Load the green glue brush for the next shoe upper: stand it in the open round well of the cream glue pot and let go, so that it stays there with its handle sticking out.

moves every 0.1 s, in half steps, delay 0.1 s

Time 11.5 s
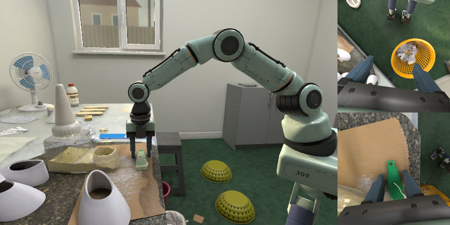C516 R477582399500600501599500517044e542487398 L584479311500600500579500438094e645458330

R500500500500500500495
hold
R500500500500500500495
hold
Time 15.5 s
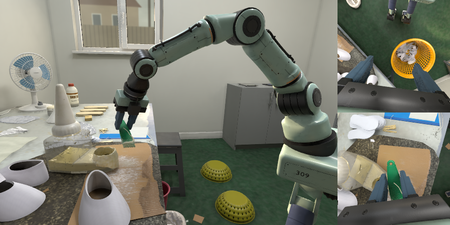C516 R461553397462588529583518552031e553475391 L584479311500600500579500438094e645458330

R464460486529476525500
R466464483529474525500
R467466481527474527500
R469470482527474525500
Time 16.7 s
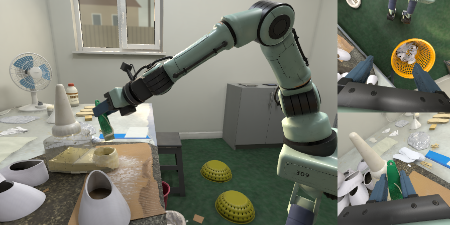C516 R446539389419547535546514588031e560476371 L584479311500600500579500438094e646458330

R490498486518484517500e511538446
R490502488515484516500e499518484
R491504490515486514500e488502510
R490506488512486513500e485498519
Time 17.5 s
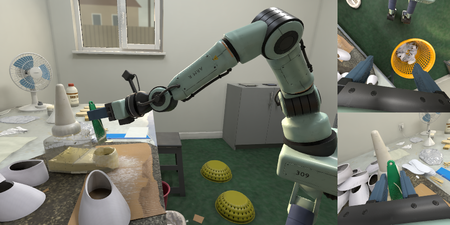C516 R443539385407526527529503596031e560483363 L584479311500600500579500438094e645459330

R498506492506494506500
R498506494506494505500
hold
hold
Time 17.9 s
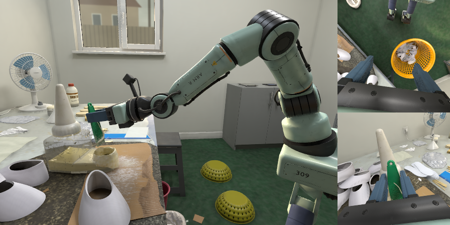C516 R442540383405522524525501597031e558484364 L584479311500600500579500438094e645459330

hold
hold
R500502500
R499506498
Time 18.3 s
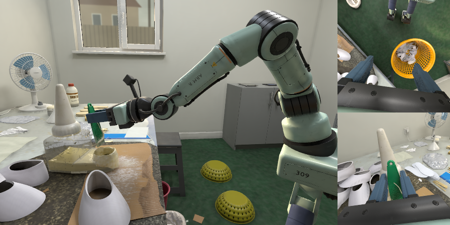C516 R442540384405521523524500597031e558484364 L584479311500600500579500438094e645459330

R499510498
R499514498
R500514500
R500514500
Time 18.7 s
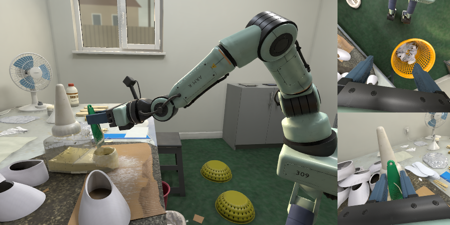C516 R442542383405521523524500597031e558484364 L584479311500600500579500438094e645459330

R500514500
R500514500499500498500
R502514499
R502514499
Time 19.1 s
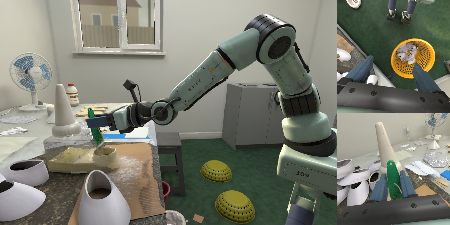C516 R442544383405521523524500597031e557486364 L584479311500600500579500438094e645459330

R502514499
R502514499
R502514499
R502516499499500498500
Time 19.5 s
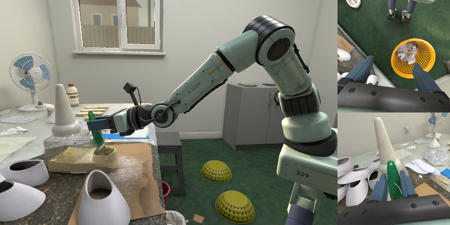C516 R442546383405522523524500597031e556487363 L584479311500600500579500438094e645459330

R500514500
R500514500
R500514500
R502514499
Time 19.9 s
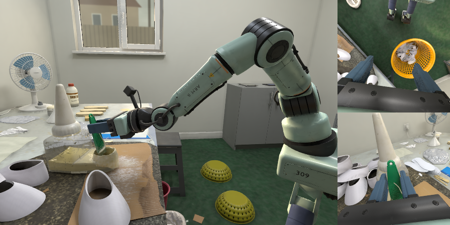C516 R443549383405523523524500597031e556488363 L584479311500600500579500438094e645459330

R502514499499500498500
R502514499
R500514500
R500516500
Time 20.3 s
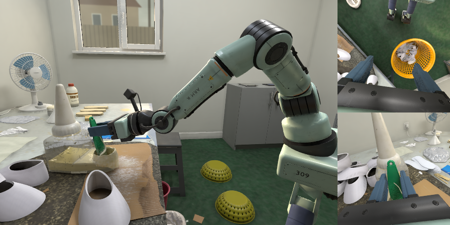C516 R443551383406524523524500597031e555489363 L584479311500600500579500438094e645459330

R502516499
R502516499
R502516499499500498500
R502514499
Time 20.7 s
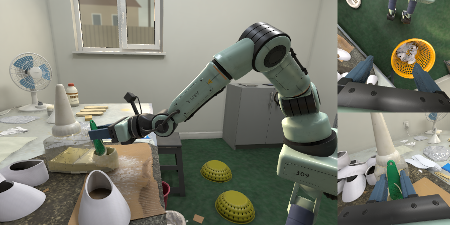C516 R443554383406524523524500597031e554490362 L584479311500600500579500438094e645459330

R502514499
R500514500
R499514498
R499514498
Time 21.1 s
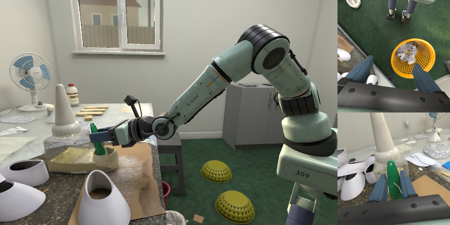C516 R443556383406525523524500597031e554492362 L584479311500600500579500438094e645459330

R499514498
R500510500499500498500
R500500500500500500500
hold
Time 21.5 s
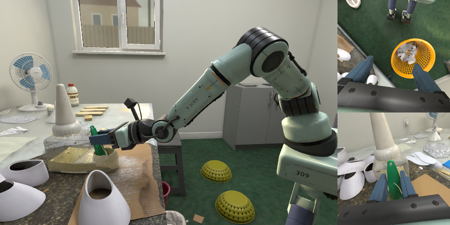C516 R443558383406524523524500597031e553493362 L584479311500600500579500438094e645459330

hold
hold
hold
hold
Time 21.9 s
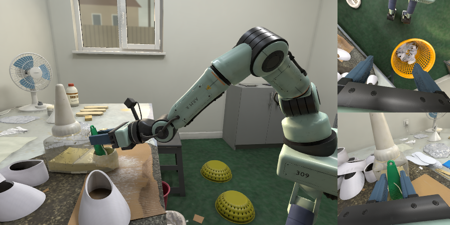C516 R443558383406524523524500597031e553493362 L584479311500600500579500438094e645459330

hold
hold
hold
hold
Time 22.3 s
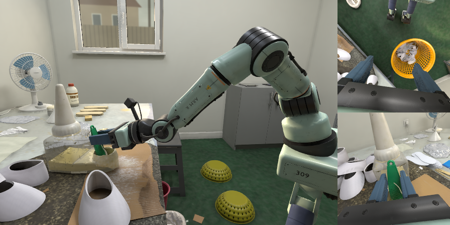C516 R443558383406524523524500597031e553493362 L584479311500600500579500438094e645459330

hold
hold
hold
hold
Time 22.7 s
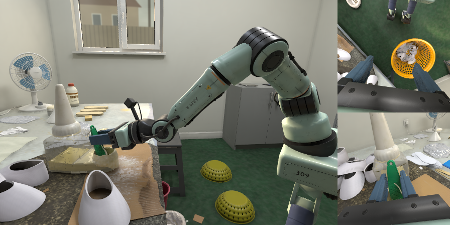C516 R443558383406524523524500597031e553493362 L584479311500600500579500438094e645459330

hold
hold
hold
hold
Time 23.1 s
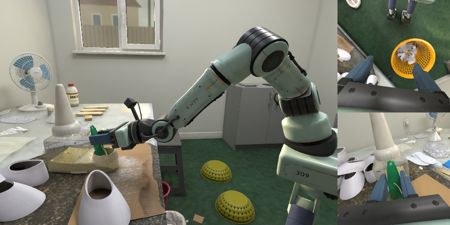C516 R443558383406524523524500597031e553493362 L584479311500600500579500438094e645459330

hold
hold
hold
hold
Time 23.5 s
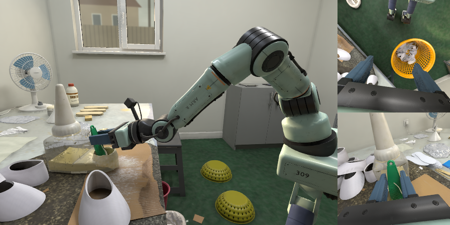C516 R443558383406524523524500597031e553493362 L584479311500600500579500438094e645459330

hold
hold
hold
hold
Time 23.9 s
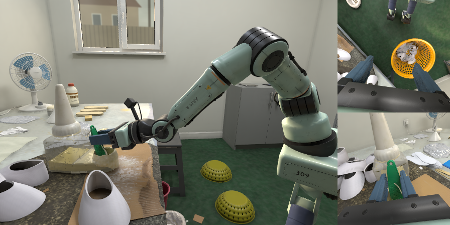C516 R443558383406524523524500597031e553493362 L584479311500600500579500438094e645459330

R500500500499500498514
R500500500499500498504
R500500500499500498511
hold
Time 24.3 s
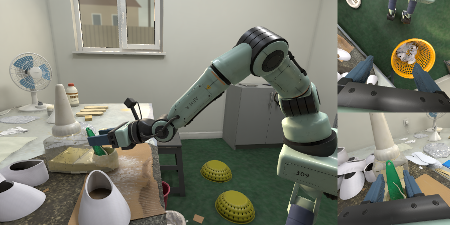C516 R443558383406525523524500597041e553493362 L584479311500600500579500438094e645459330

hold
hold
hold
hold
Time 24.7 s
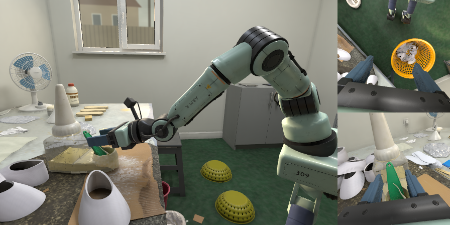C516 R443558383406525523524500597054e553492362 L584479311500600500579500438094e645459330

hold
hold
hold
hold
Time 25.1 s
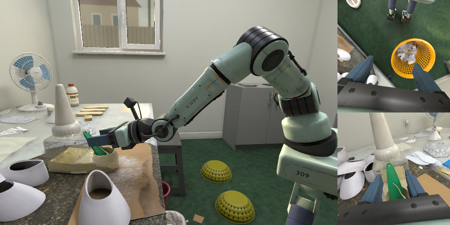C516 R443558383406525523524500597054e553492362 L584479311500600500579500438094e645459330

hold
hold
hold
hold
